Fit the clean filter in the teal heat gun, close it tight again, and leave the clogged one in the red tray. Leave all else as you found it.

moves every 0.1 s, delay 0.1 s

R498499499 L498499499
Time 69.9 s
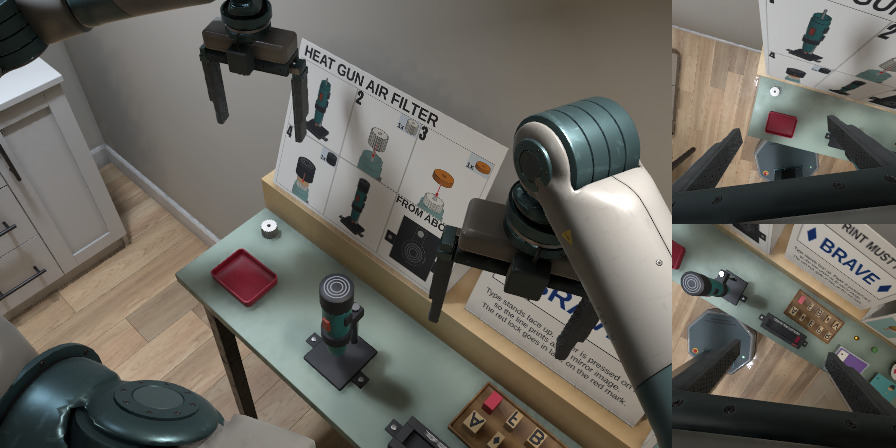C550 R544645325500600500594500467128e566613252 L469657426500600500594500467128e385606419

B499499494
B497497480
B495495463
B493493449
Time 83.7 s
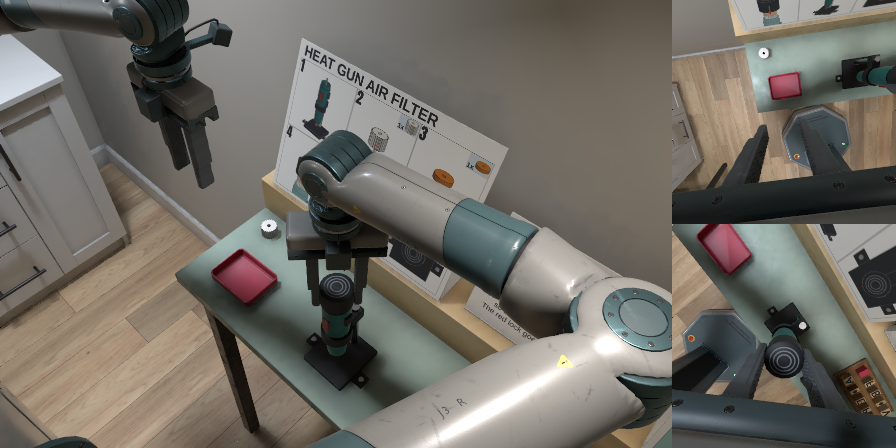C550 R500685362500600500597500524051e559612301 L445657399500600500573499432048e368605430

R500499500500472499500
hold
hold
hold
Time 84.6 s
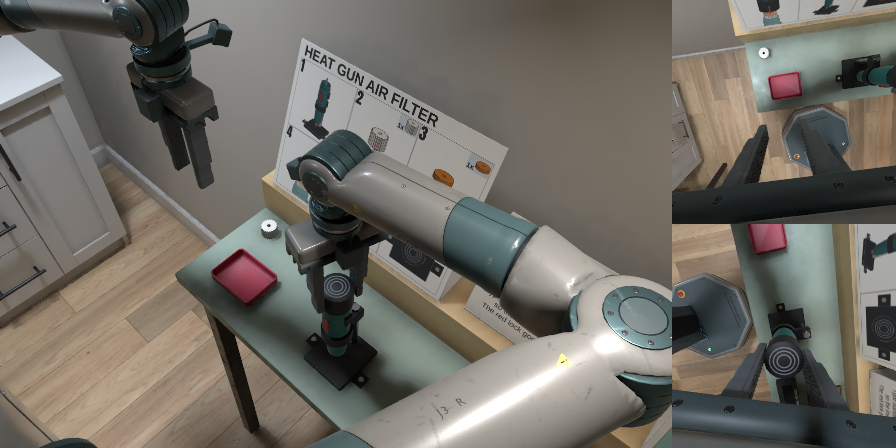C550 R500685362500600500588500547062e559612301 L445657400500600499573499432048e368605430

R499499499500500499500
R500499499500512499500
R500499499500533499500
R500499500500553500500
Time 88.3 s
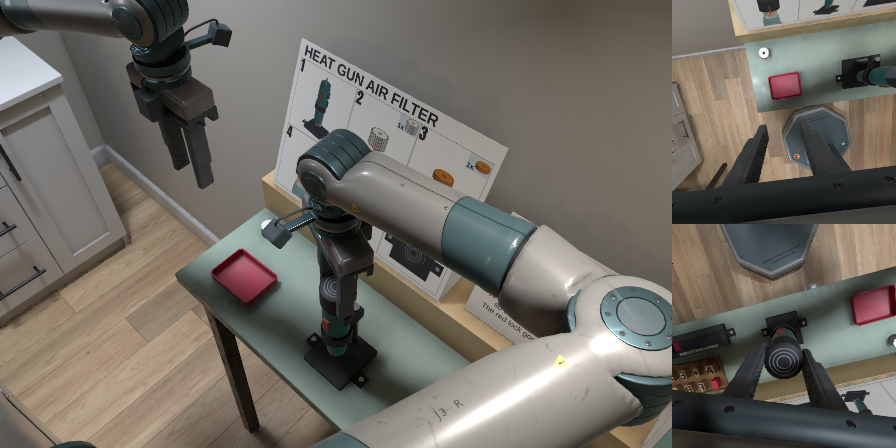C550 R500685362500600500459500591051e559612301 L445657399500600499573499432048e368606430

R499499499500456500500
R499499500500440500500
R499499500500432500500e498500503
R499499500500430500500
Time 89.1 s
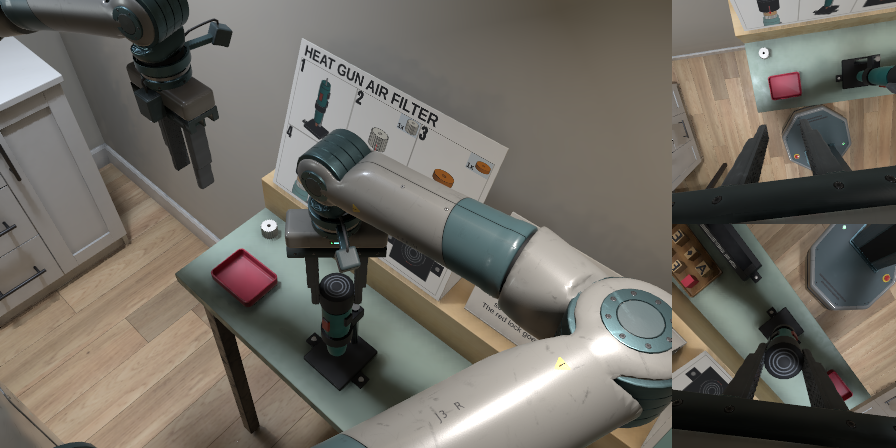C550 R500685362500600500402500480051e559613301 L445657399500600499573500432048e368606430

R499499499500429500500
R499499499500429500500
R499499499500428500500e498500503
R499499499500428500500
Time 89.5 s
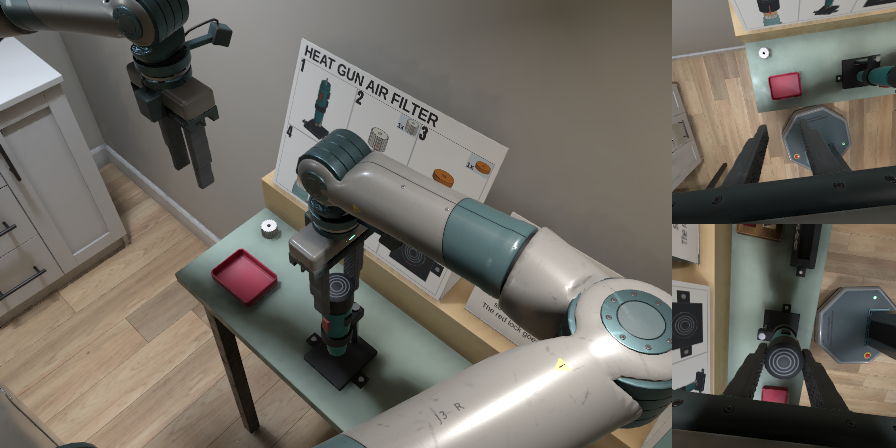C550 R500685362500600500446500416051e559613301 L445657400500600499573499432048e368606430

R499499499500428500500
R499499499500429500500
R499499499500429500500e498500503
R499499499500429500500
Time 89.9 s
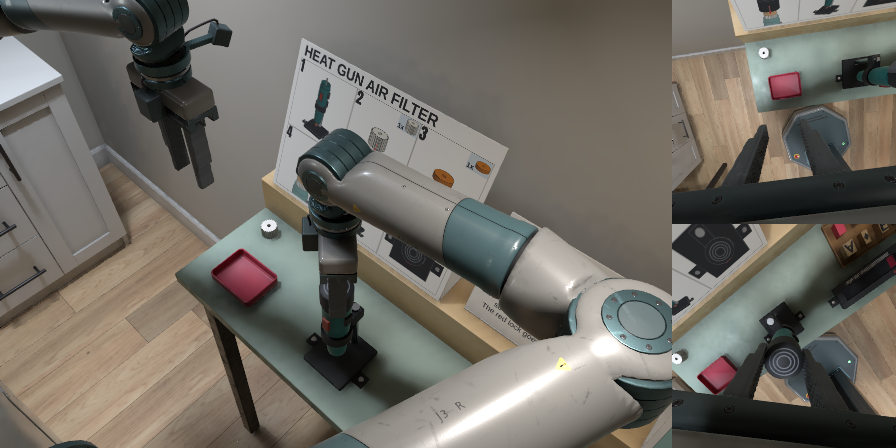C550 R500685362500600500522500403051e559613301 L445657400500600499573499432048e368606430

R499499499500429500500
R499499499500429500500
R500499499500429499500
R500499499500428500500e499500501 Le500501500
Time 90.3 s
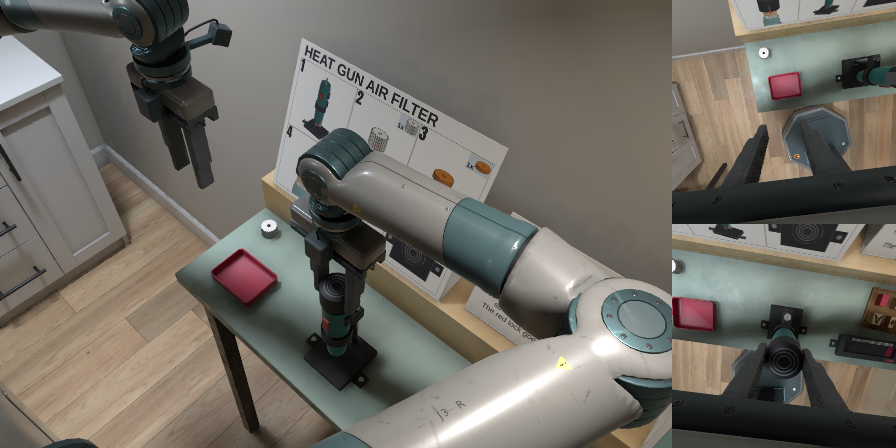C550 R500685362500600500585500448051e559613301 L445657400500600499573499432048e368606430

R500499499500428500500
R500499499500429500500
R499499499500432499500
R499500499500451499500
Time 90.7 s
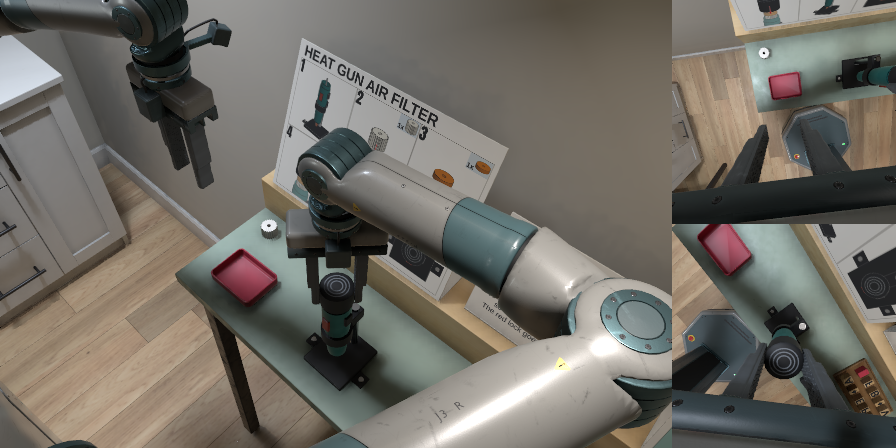C550 R500685362500600500597500524051e559613301 L445657400500600499573499432048e367606430

R499500499500472500500
hold
hold
hold
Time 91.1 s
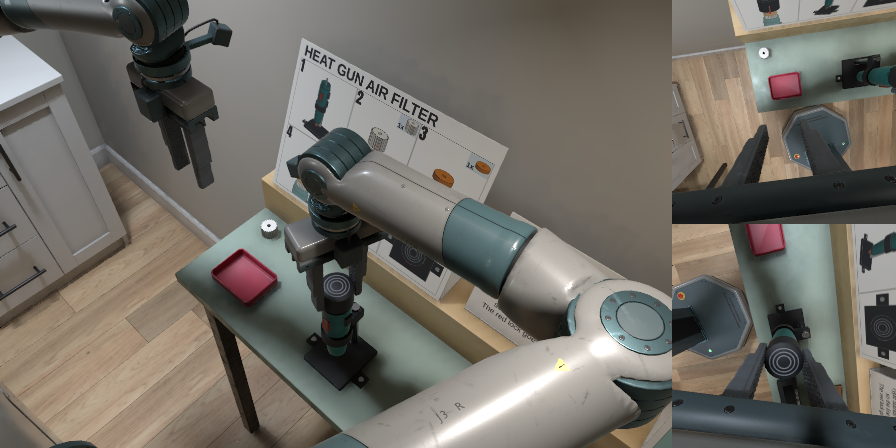C550 R500685362500600500589500546051e559613301 L445657400500600499573499432048e368606430

hold
hold
R500500499500500500514
R500500499500500500511
hold
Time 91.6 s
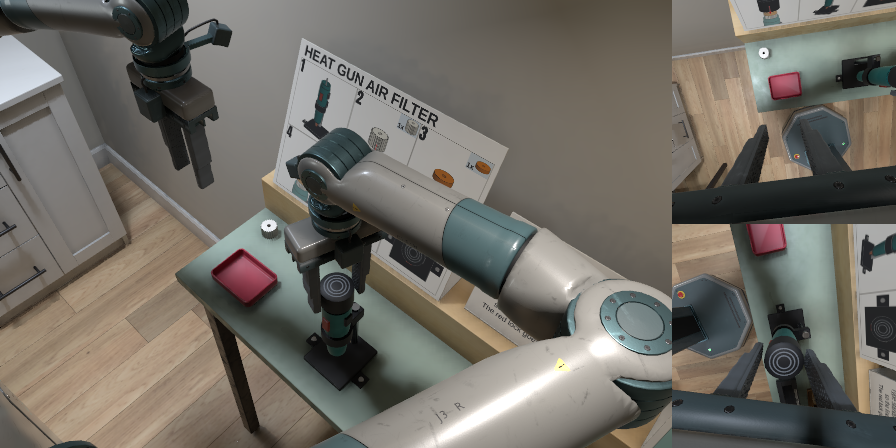C550 R500685362500600500588500547062e559614301 L445657400500600499573499432048e368606430

hold
R499498499500512500500e498497503
R499498499500533499500
R499498499500553499500
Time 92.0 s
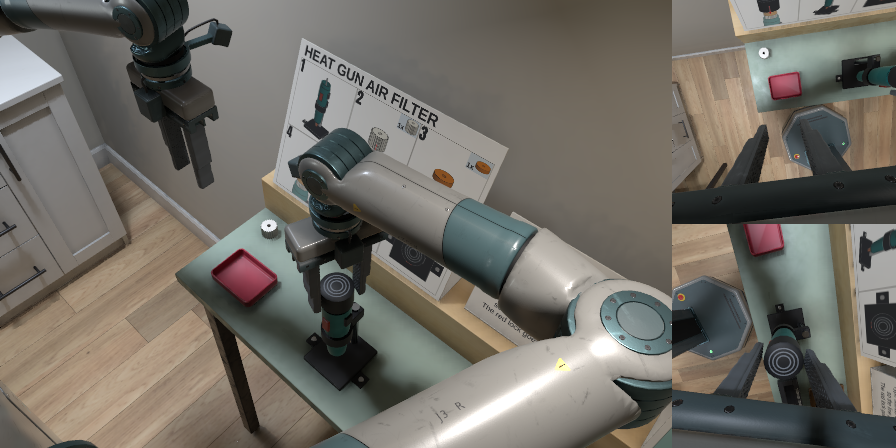C550 R500685362500600500593500535062e559613302 L445657399500600499573499432048e368605430

R499499499500564500500
R499499499501569500500e499499501
R500499499501571500500
R499499499501571500500
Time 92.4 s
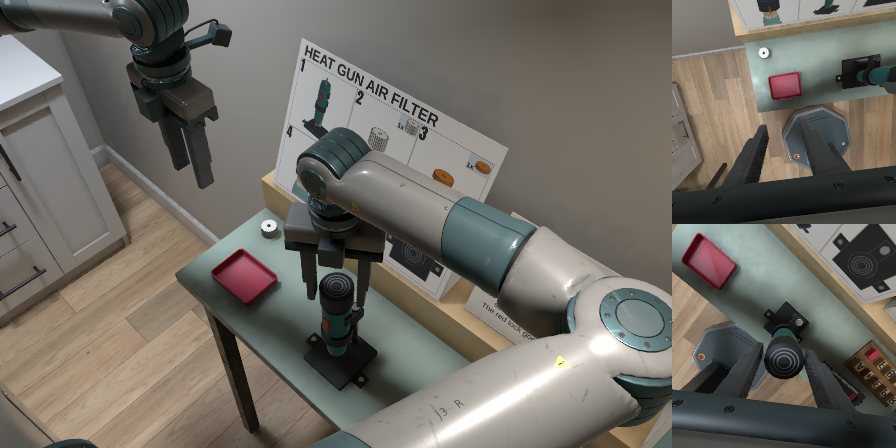C550 R500685362501600500593499463062e558612302 L445657400500600499573499432048e367606430

R499499499500571500500
R499499499500571500500e499501502
R499499499500571500500
R500500499500571500500e500499500
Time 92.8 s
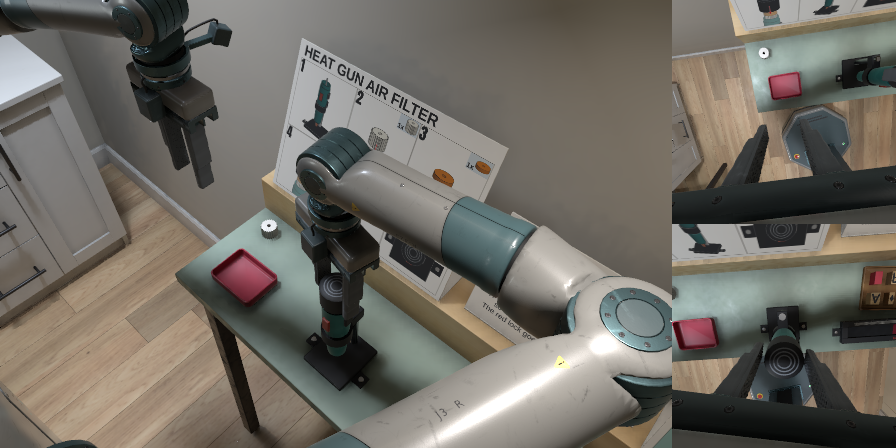C550 R500684362501600500539499408062e558612302 L445657400500600499573499432048e368605430

R499500499501571500500
R500500499501571500500
R499499499501571500500
R500499499500572500500e500498500
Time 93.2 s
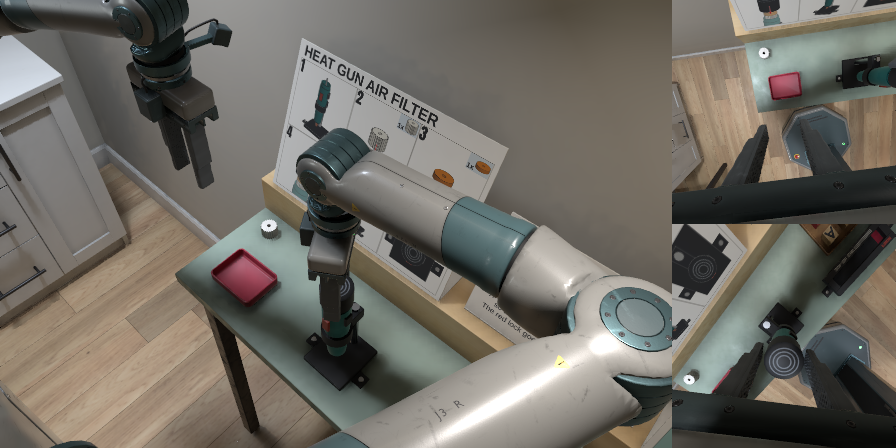C550 R500685362500600500462500408062e559613301 L445657400500600499573499432048e368606430

R500499499500572500500
R500499499500571500500
R499499499500571500500
R499499499501571500500
